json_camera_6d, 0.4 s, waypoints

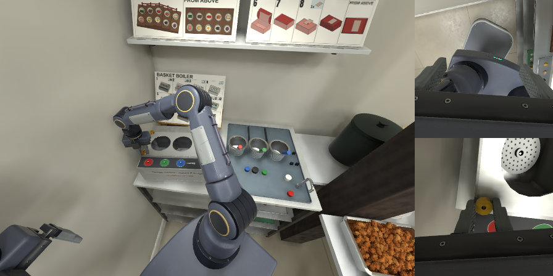R -323 69 752, 0 67 74, 98 -13 12, 25. L -311 259 284, 0 67 75, 40 -69 61, 110. Base. Head -47 48. Camera 766, 0 -67 -74
{"right": {"position": [-0.323, 0.069, 0.752], "rotation": [-0.180, -0.732, 0.657, 0.984, -0.132, 0.123], "gripper": 0.025}, "left": {"position": [-0.311, 0.259, 0.284], "rotation": [-0.919, -0.296, 0.262, 0.395, -0.685, 0.612], "gripper": 0.110}, "base": [0.000, 0.000, 0.000], "head": [-0.819, 0.839]}

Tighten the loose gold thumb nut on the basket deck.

{"right": {"position": [-0.322, 0.070, 0.753], "rotation": [-0.078, -0.741, 0.667, 0.997, -0.057, 0.053], "gripper": 0.040}, "left": {"position": [-0.311, 0.259, 0.285], "rotation": [-0.919, -0.296, 0.261, 0.395, -0.685, 0.612], "gripper": 0.110}, "base": [0.000, 0.000, 0.001], "head": [-0.819, 0.839]}
